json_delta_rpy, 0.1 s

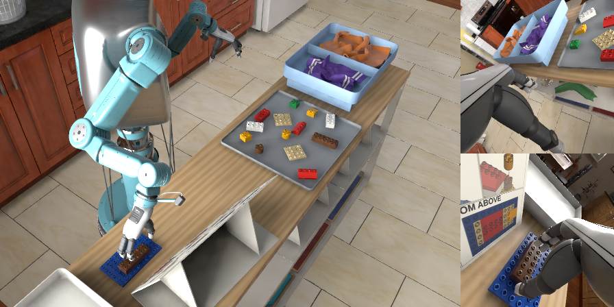R -83 -616 839, 0 -1 -100, -81 -59 1, 73, tips 15 3 125, 21 91 126, 5 91 126. L 404 65 951, 0 0 -100, -100 0 0, 96, tips 15 12 123, 21 -106 124, 4 -106 125. Base. Camera -106 -1355 1915, 26 66 -71, 94 -33 3

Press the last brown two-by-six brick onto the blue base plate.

{"right": {"position": {"x": 22.8, "y": 10.2, "z": 0.6}, "rotation": {"roll": 0.0, "pitch": 0.0, "yaw": 2.4}, "grip": 1.00, "thumb": {"thumb_x": -0.1, "thumb_y": -4.0, "thumb_z": -1.4}, "index": {"index_x": 0.0, "index_y": 4.7, "index_z": -1.6}, "middle": {"middle_x": 0.0, "middle_y": 4.4, "middle_z": -0.9}}}
